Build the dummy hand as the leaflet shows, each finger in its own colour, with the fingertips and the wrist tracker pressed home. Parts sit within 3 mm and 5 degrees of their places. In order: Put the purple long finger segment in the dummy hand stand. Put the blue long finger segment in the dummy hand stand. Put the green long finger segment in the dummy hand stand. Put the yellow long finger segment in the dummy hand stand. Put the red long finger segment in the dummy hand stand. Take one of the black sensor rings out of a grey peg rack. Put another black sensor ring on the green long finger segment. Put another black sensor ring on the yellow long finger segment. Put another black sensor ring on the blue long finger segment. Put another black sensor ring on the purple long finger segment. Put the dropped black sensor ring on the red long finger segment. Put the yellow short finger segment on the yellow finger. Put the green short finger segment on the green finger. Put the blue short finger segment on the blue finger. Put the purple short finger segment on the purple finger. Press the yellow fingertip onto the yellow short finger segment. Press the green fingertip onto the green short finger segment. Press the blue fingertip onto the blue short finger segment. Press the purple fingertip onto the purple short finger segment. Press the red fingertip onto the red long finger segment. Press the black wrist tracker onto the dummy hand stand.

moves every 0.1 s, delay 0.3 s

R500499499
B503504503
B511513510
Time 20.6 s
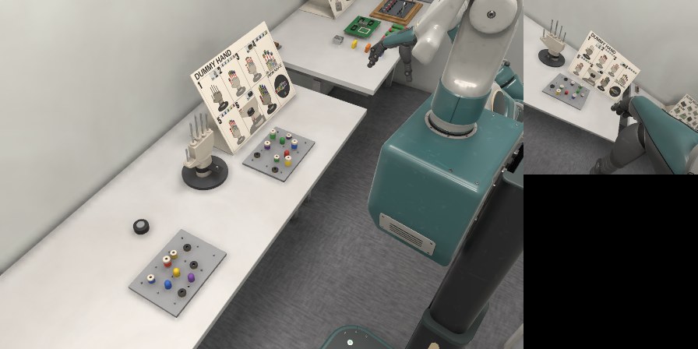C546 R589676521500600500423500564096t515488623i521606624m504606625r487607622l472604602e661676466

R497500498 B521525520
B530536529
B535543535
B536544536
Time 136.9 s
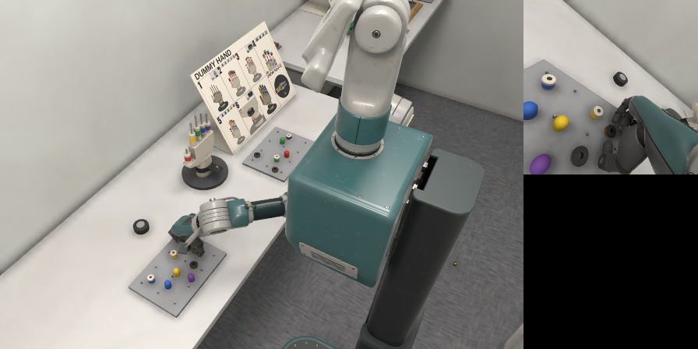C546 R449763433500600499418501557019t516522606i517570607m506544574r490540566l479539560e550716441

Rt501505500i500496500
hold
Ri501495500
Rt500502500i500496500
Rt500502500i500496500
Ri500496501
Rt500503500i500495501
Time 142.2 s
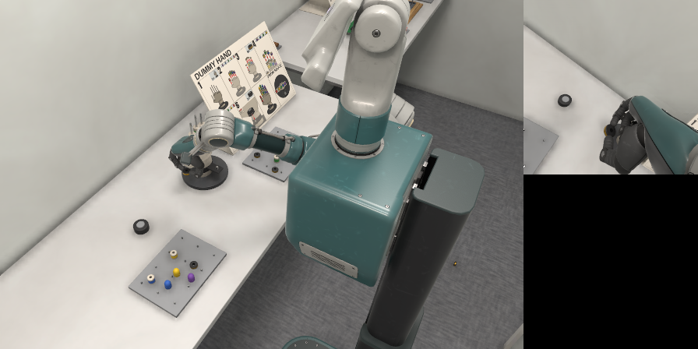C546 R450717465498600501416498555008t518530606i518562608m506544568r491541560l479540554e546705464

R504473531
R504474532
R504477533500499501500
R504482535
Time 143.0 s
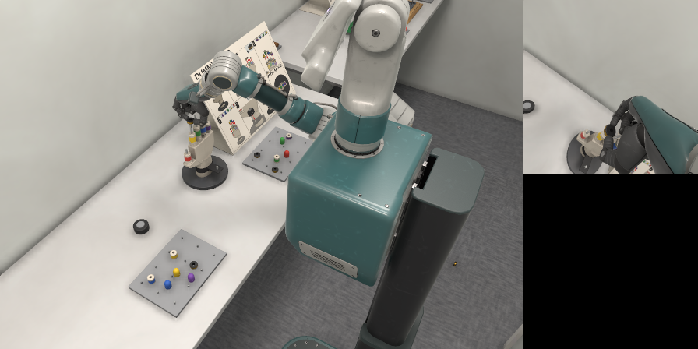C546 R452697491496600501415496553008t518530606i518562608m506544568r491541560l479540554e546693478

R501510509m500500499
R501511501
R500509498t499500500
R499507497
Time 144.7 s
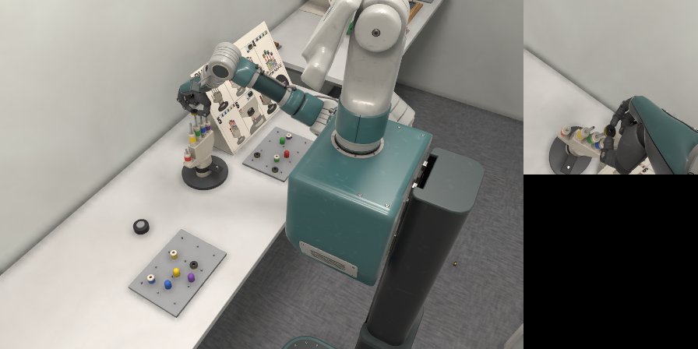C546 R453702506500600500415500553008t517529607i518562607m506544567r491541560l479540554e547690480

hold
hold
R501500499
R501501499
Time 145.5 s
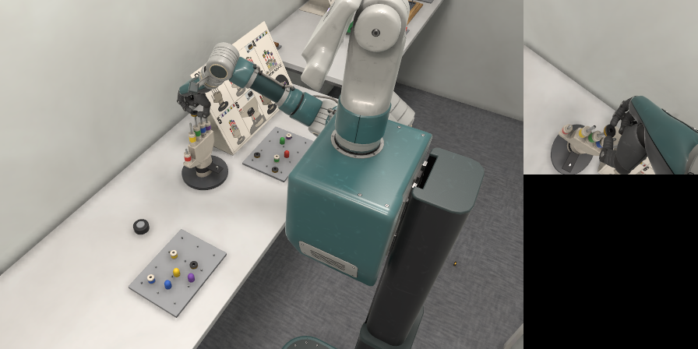C546 R453703506502600499415503553008t518529607i518562607m506544568r491541560l479540554e546690480

R500500499
R500501499501500501500
R501501498
R501501498
hold
R500501499
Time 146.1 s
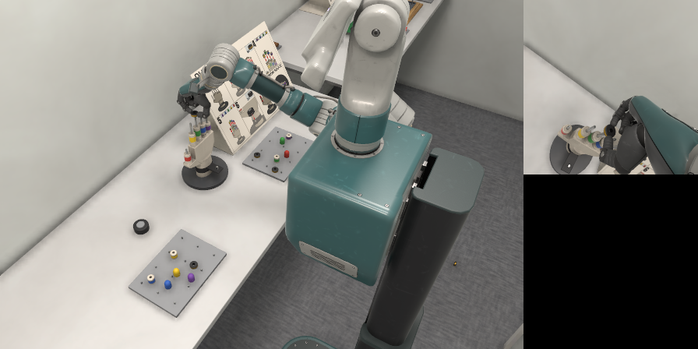C546 R453703506502600499415502553008t518529607i518562607m506544568r491541560l479540554e546690480

R500501499
R500501499
R500502498
R500503498
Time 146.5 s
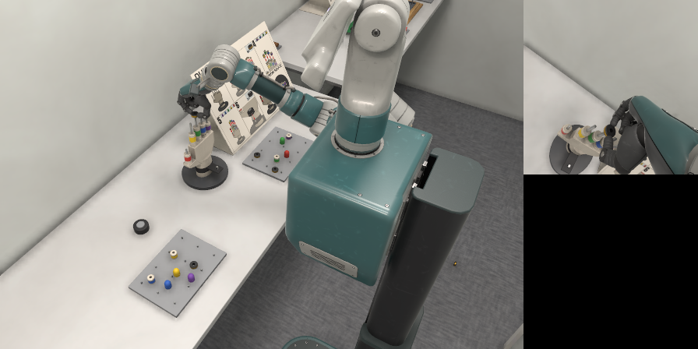C546 R453704506501600499415502553008t518529607i518562607m506544568r491541560l479540554e547691480

R500504498
R501504499
R501504498
R501503498
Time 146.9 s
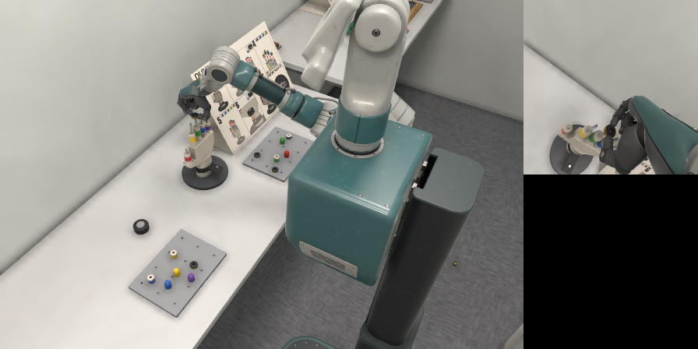C546 R453705506501600499415502553008t518529607i518562607m506544568r491541560l479540554e547691480

R500502498
R500501499
hold
hold
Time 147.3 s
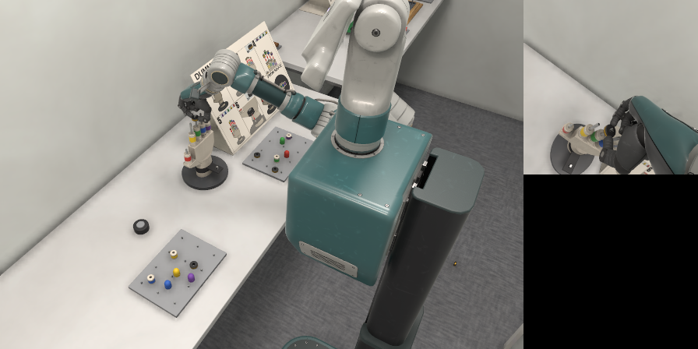C546 R453707506501600499415502553008t518529607i518562607m506544568r491541560l479540554e548692479

hold
Ri500499500
Rt500499500i500499500
Ri500501500
Rt500498500i500502500
Rt500498500i500503500
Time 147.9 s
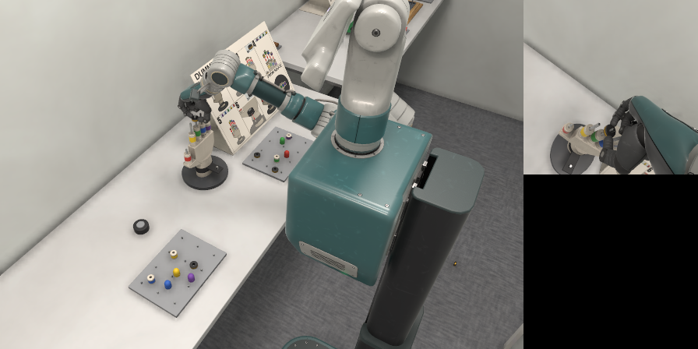C546 R453707506501600499415502553008t518529607i518562608m506544568r491541560l479540554e548692479

Rt500497501i500503500
Rt499495500i499506500m500500502r500500502l500500502
Rm500500504
Rt499498499i499504500m500500504
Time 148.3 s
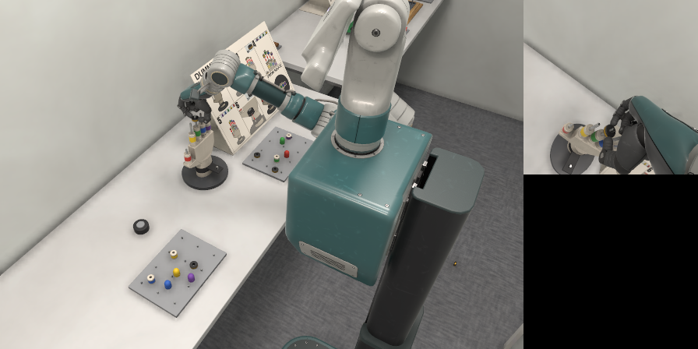C546 R453707506501600499415502553011t518527607i518564608m506544568r491541560l479540554e548692479

Rm500500503r500500502l500500502
Rm500500502
Rr499500502l500500502
Rm500500501r499500502
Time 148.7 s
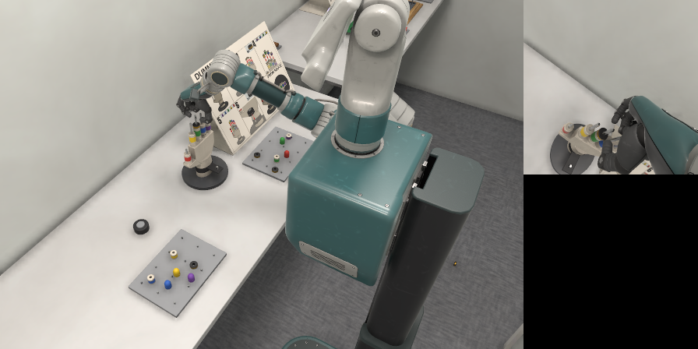C546 R453707506501600499415502553019t517523607i517570608m506543572r491541562l479540556e548692479

hold
Rl500499501
R501497498r500499501
R501494499
R501488499l501500500
R501481499l501500500
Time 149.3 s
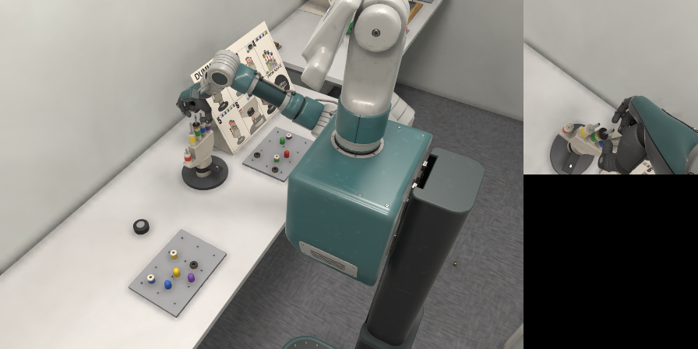C546 R453707506501600499415502553019t517523606i517571608m506543574r490541565l478540559e548692479

R500482492500498500500
R500492479500496500500
R501504468500494500500
R501512463500493500500
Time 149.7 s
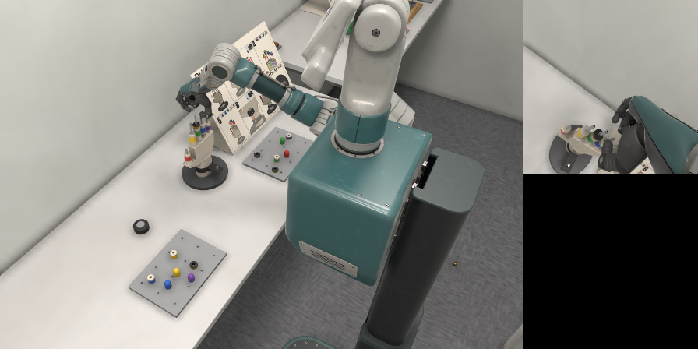C546 R453703506501600499415502553019t517523606i517571608m506543574r490540566l479539559e547690480

R501516461500493500500
R500518461500493500500
R500519461500493500500
R500519462500493501500
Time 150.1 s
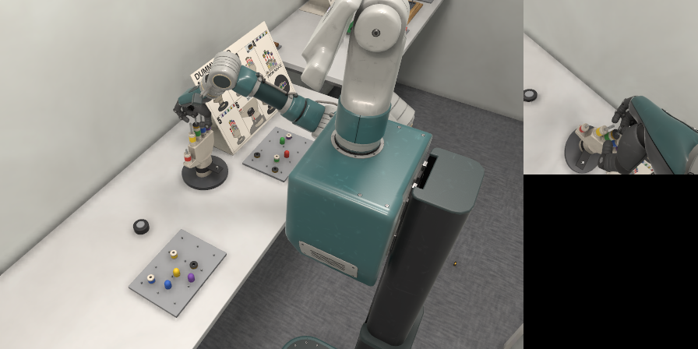C546 R454704493501600500411501545019t517523606i517571608m506543574r490540566l479539559e548693478

R500519462500492501500
R500519462500492500500
R500520462500493500500
R500521461500493500500
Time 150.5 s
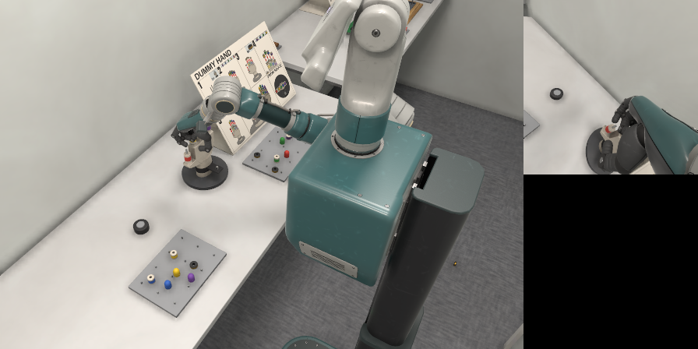C546 R454712477500600500406500535019t517523606i517571608m506543574r490540566l479539559e551698473

R501521460500493500500
R501519461500492500500
R500519461500492500500
R499519462500493500500
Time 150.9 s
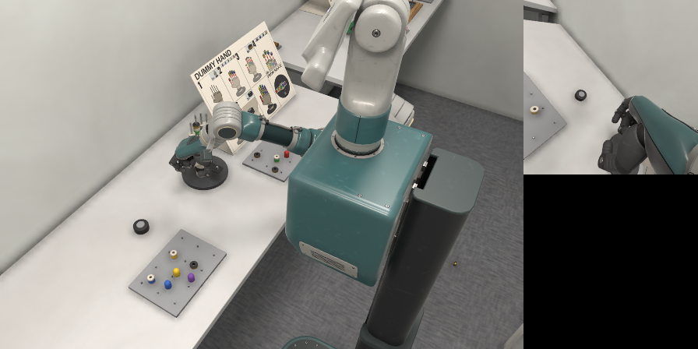C546 R454720463501600500403501526019t517523606i517571608m506543574r490540566l479539559e553703467

R499520461500493500500
R500520461500493501500
R501520462499493501500
R500519463499493500500
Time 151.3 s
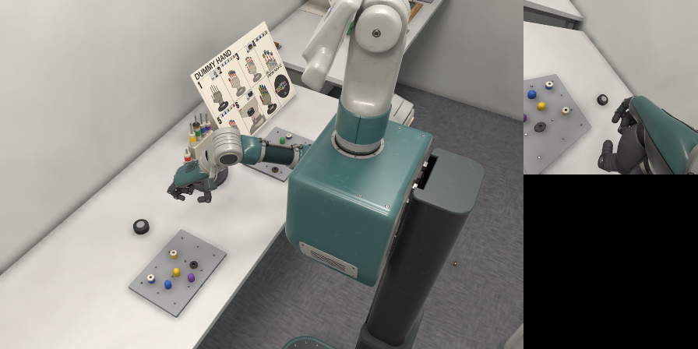C546 R454730445501600500401501514019t517523606i517571608m506543574r490540566l479539559e553707461

R500520464500493500500
R500524466500493500500
R501528473500495500500
R502531482500497500500
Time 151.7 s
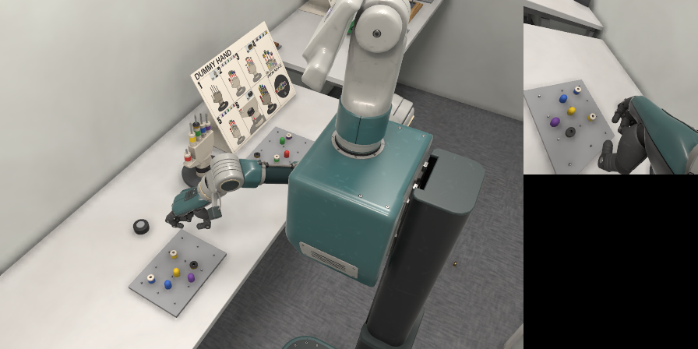C546 R454737431500600500400500505019t517523606i517571608m506543574r490540566l479539559e554711454

R502530489500498501500
R501525495
R501519498
R501512499
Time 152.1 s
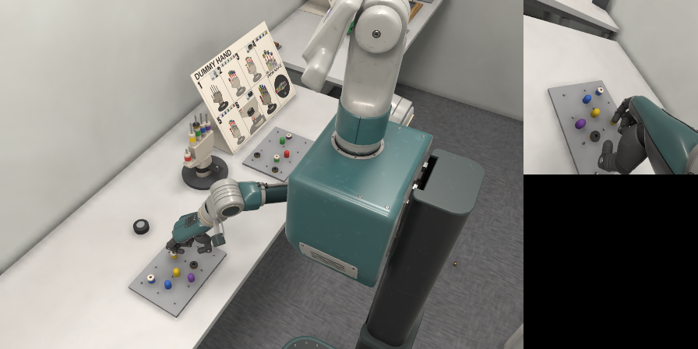C546 R454749420501600500400501497019t517523606i517571608m506543574r490540566l479539559e555714448

R501508499
R500507499
R500507499
R500506499
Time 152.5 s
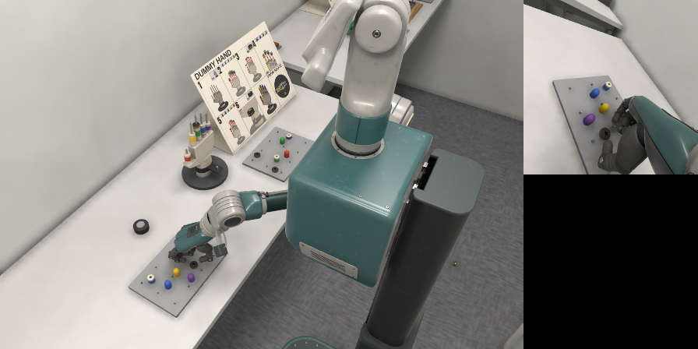C546 R454757419500600500400500496019t517523606i517571608m506543574r490540566l479539559e557714447

R501504499
hold
hold
hold
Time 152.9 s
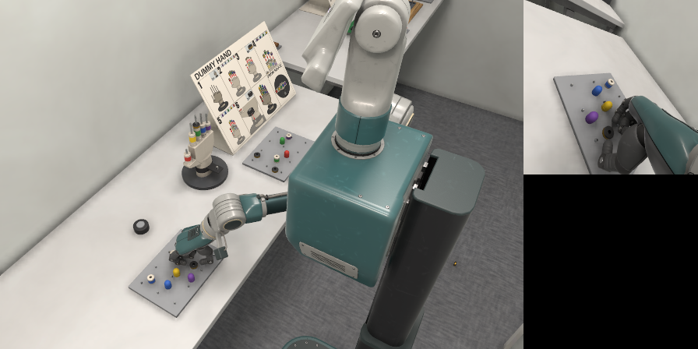C546 R454761419500600500400500496019t517523606i517571608m506543574r490540566l479539559e557715446

R499501499
R499502500
R499502499
R500502499
R500502499
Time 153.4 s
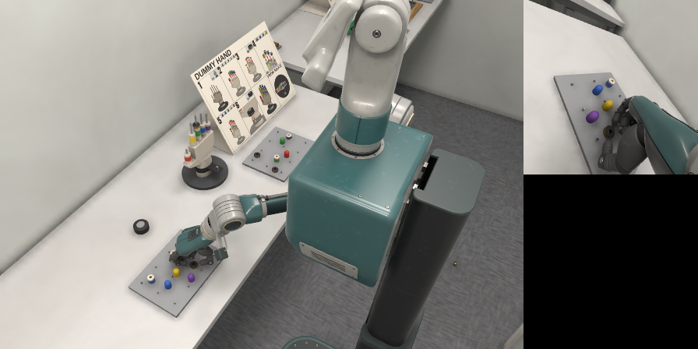C546 R454761419500600500400500496019t517523606i517571608m506543574r490540566l479539559e557715446

R500502499
hold
hold
Rt500503500i500497500
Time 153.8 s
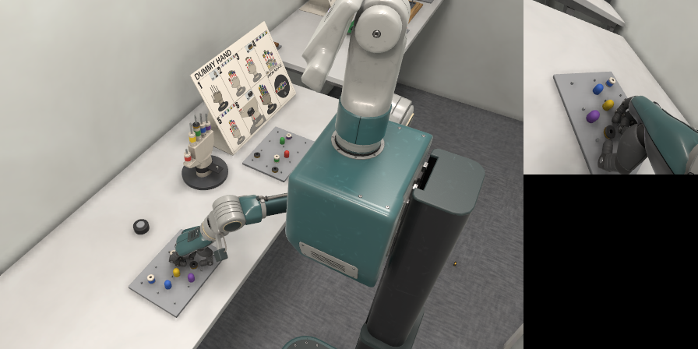C546 R454762419500600500400500496019t517523606i517571608m506543574r490540566l479539559e557715446

Rt501505500i501495500
Ri501495500
Ri500495500
Rt500502500i500495500
Ri500495500
Rt500502500i501495500
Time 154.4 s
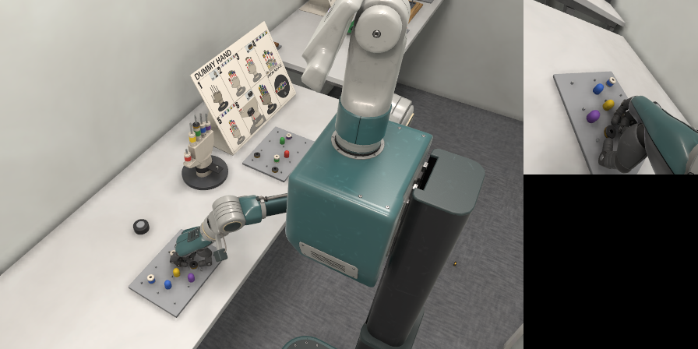C546 R454762419500600500400500496013t517527606i518567608m506543574r490540566l479539559e557715446

Rt500499499i500499499
Rt500502499i500498498m500500499r500501499l500500499
Rt500503499i500497498m500500497r500500497l500500497
Rt500504499
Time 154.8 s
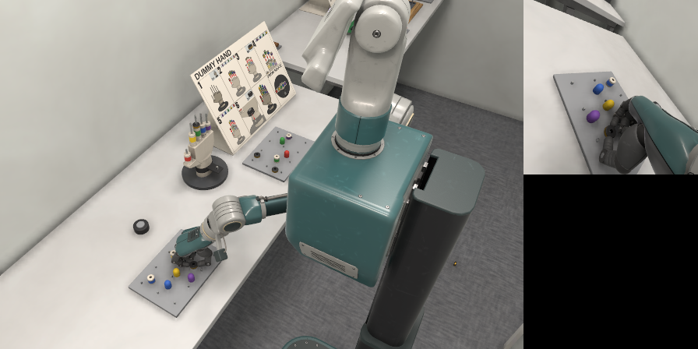C546 R454762419500600500400500496009t517528607i518562608m506543574r490540566l479539559e557715446

Ri501496499m500500497r500500497
Rt500503499i501495498m500500497r500500497l501501498
Rm500500497l501501498
Rm500500497r500500497l501501498
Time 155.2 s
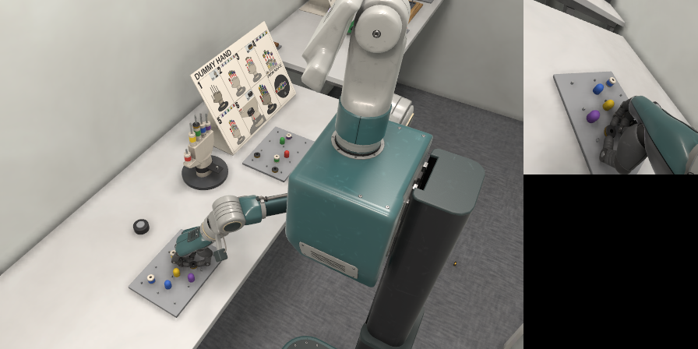C546 R454762419500600500400500496008t518530606i518562608m506543572r490540564l478539557e557715446

Rm500500497l500500498
R501498499
R501495498m500501498r500501498l500501498
R501492499
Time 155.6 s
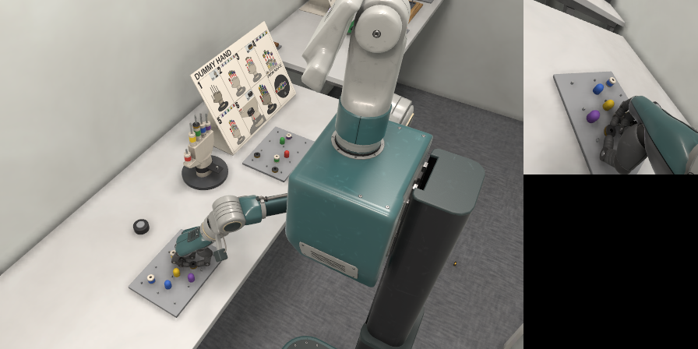C546 R454762419500600500400500496007t518531606i518562608m506543568r490540561l479540555e557715446

R500488499
R499484500m500500499r500502499
R499480500
R500477501
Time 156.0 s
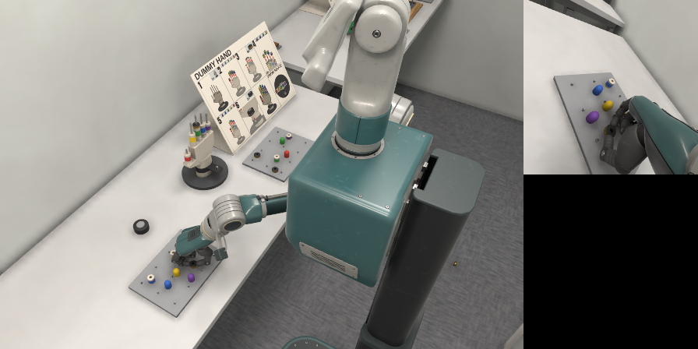C546 R454761419500600500400500496007t518531606i518562608m506544565r490540558l478541553e557715446

R501474503
R500471509
R500469516
R500471523
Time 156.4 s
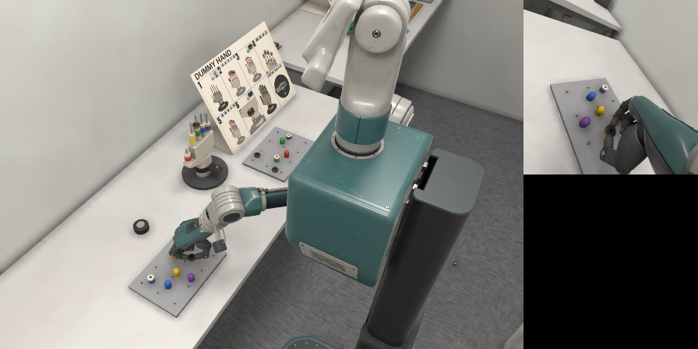C546 R454754419500600500400500496007t518531606i518562608m506544564r490542557l478541552e556714447

R500474529
R499476531
R498476532
R498476533e498484525
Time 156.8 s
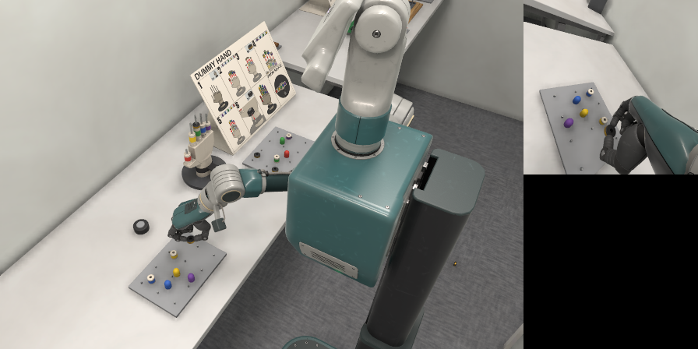C546 R454742425500600500400500496007t518531606i518562608m506544564r490542557l478541552e554711453

R498476533500500501500
R498476534
R498476534
R498476534
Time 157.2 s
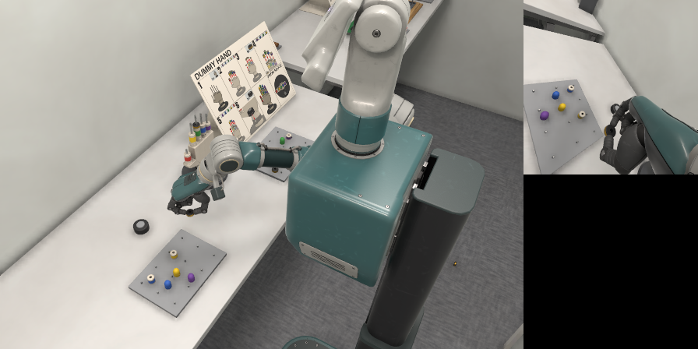C546 R453730440500600500400500496007t518531606i518562608m506544564r490542557l478541552e553706463

R499476535
R500476534501500501500
R500476533
R499476532
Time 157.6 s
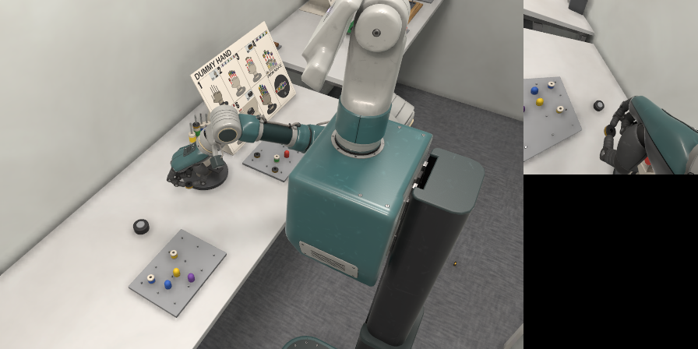C546 R452720456499600500400499496007t518531606i518562608m506544564r490542557l478541552e553699472

R497476531
R497477531
R498478532
R499482533500500501500
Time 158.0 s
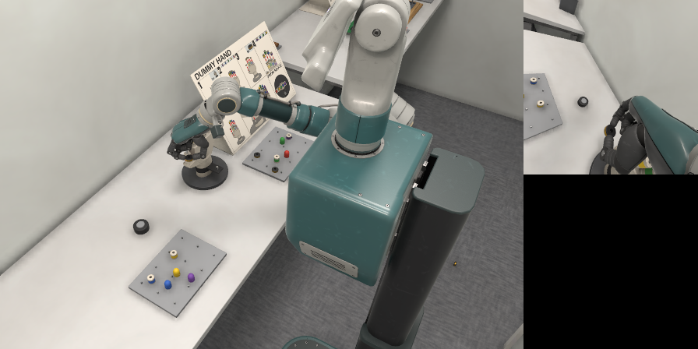C546 R451710471498600500400498496007t518531606i518562608m506544564r490542557l478541552e552692479

R499486532
R499491529
R499494526
R500498522
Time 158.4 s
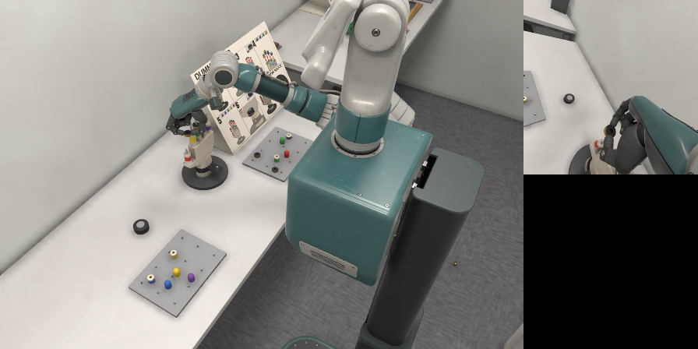C546 R450702483498600500400498496007t518531606i518562608m506544564r490542557l478541552e550686484

R501500518
R501505511
R500508505
R500508501
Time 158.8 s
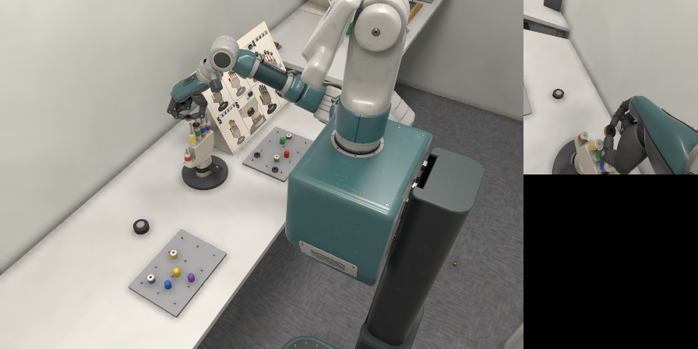C546 R449698497497600500400497496007t518531606i518562608m506544564r490542557l478541552e549683486

R500507499
R500506498
R500505498
R500504498
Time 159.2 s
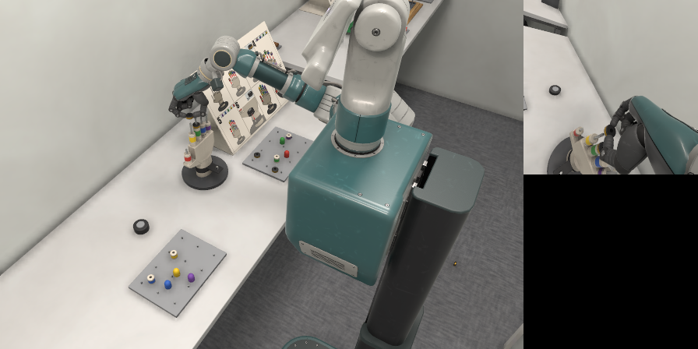C546 R450701501497600500400497496007t518531606i518562608m506544564r490542557l478541552e549683486

R501503498
R501502498
hold
hold
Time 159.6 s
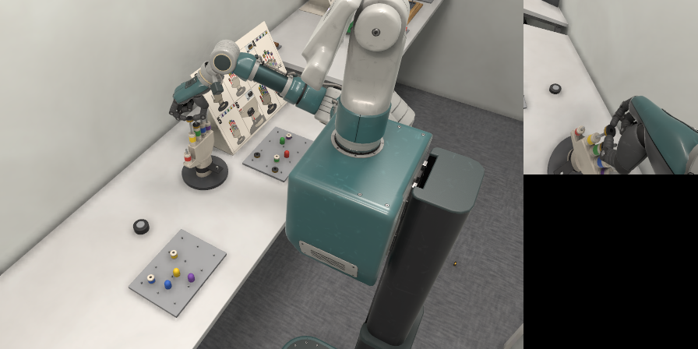C546 R449704501497600500400497496007t518531606i518562608m506544564r490542557l478541552e550684486

R500499499
hold
R500500499
R500501499501500500500
R500502499
R500502499501500499500
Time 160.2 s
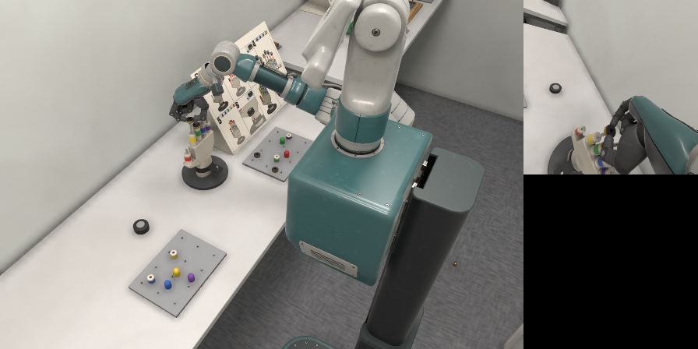C546 R449705501497600500400497496007t518531606i518562608m506544564r490542557l478541552e550684486

hold
R501500498
hold
hold
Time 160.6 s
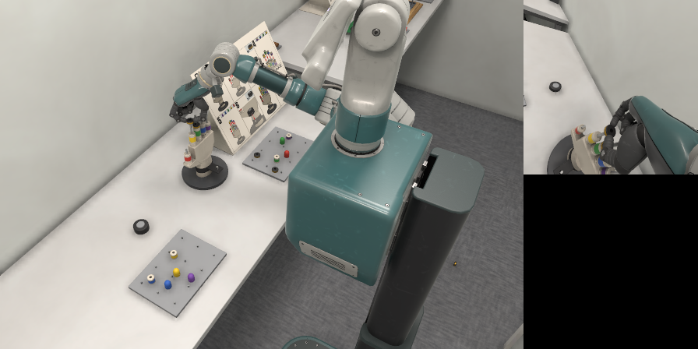C546 R449706501498600501400498496007t518531606i518562608m506544564r490542557l478541552e550684485

R500500499
hold
R500501499500500501500
hold
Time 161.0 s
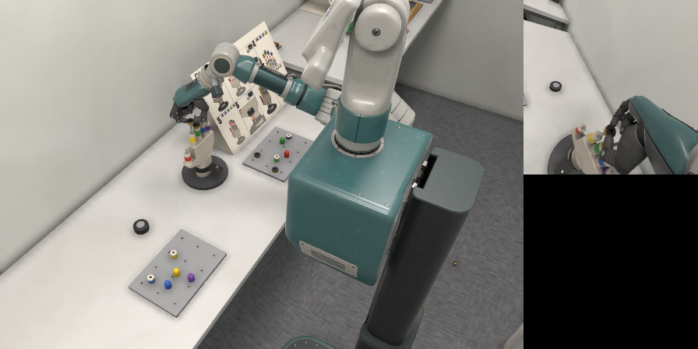C546 R450706501498600501400498496007t518531606i518562608m506544564r490542557l478541552e550684485

R501501498
R500501498
hold
R500501499
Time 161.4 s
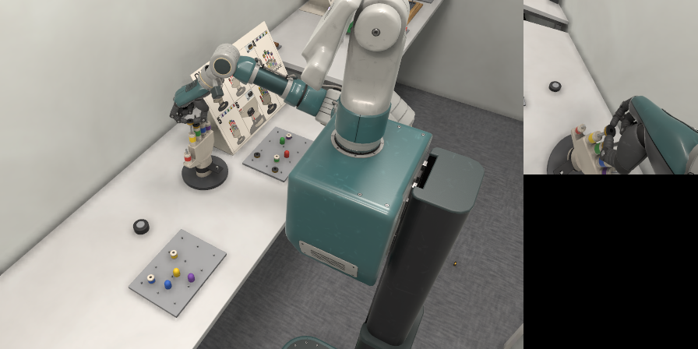C546 R449706501497600501400497496007t518531606i518562608m506544564r490542557l478541552e550684485

R501502499
R501503498
R501503498
R501503498
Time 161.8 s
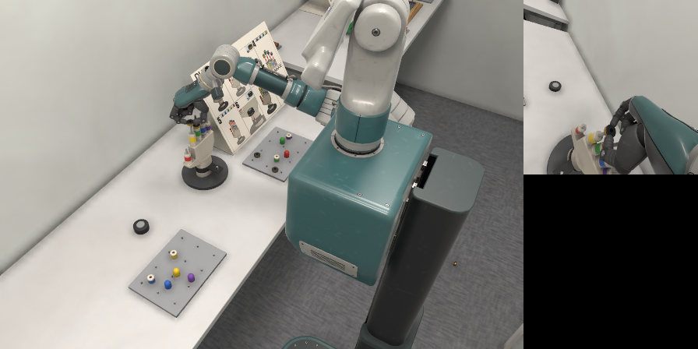C546 R449707501497600501400497496007t518531606i518562608m506544564r490542557l478541552e550685485

hold
R501501498
hold
hold
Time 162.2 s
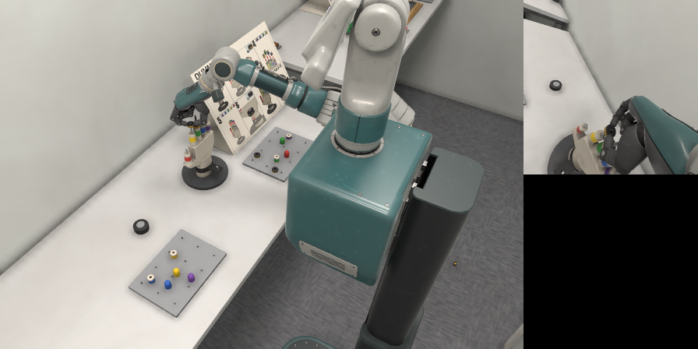C546 R449709501497600501400497496007t518531606i518562608m506544564r490542557l478541552e551685485

hold
Rt500501499i501497499
Rt501500500i500499500
Rt500499500i500501500
Rt500498500i500502500
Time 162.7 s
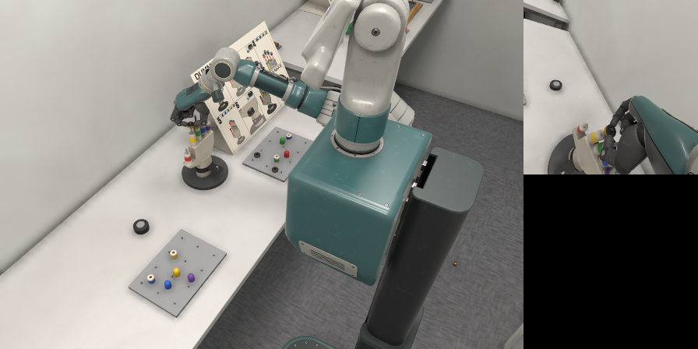C546 R450709501497600501400497496007t518531606i518562608m506544564r490542557l478541552e551685485

Rt500497500i500502499
Rt500497500i500502499
Rt499494500i499507499m500499504r500498502l500499502
Ri499506500m500500506r500497504
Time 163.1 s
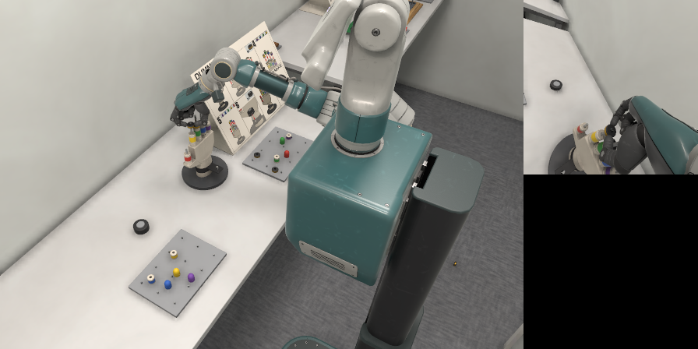C546 R450709501497600501400497496010t518529606i518564609m506544564r490542557l478541552e551685485

Rm500500506r500497504l501497503
Rm500500506r500500505l501498503
Rl501498503
Rr500501503l500500502
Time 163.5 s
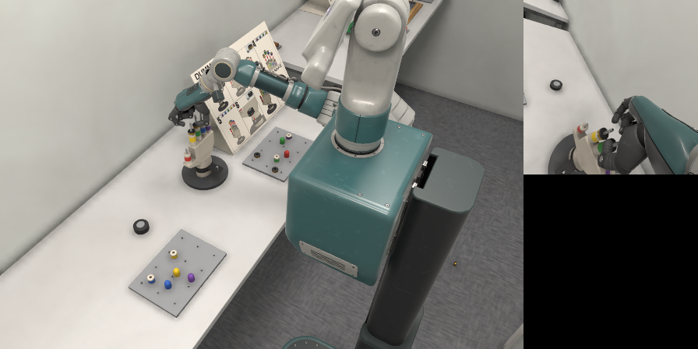C546 R450709501497600501400497496018t517523606i517571608m506544569r490540560l478540554e551685485

Rm500500501r500500502l500500502
Rr500500502
hold
R500498499l500501501
R500495499
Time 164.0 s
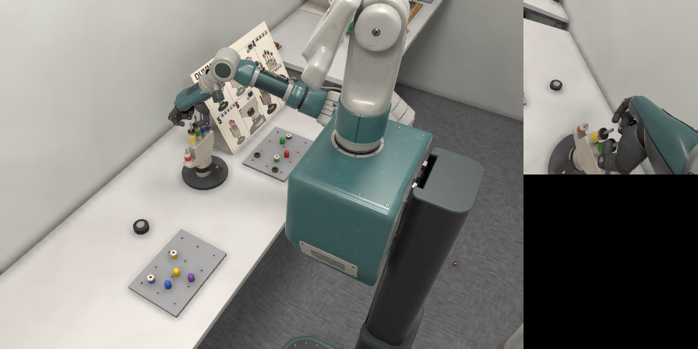C546 R450709501497600501400497496019t517523606i517571608m506543574r490540565l479538558e551685485

R500490499
R500483499
R503477499500501500500
R509473500500504500500
R518479503500508499500
